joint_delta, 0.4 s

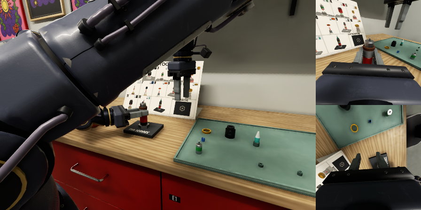R joints 27 48 53 72 -56 87 -47, 564 -250 153, 0 0 -100, -96 28 0, 46. L joints 0 69 18 109 150 65 -29, 543 -99 82, 73 -68 -1, -68 -73 0, 29. Torso joints 531. Base. Camera 16 -403 288, 87 40 -29, 41 -91 -3

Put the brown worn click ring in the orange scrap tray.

R417517520521498518498504 L500499500501500500499472 B500500500
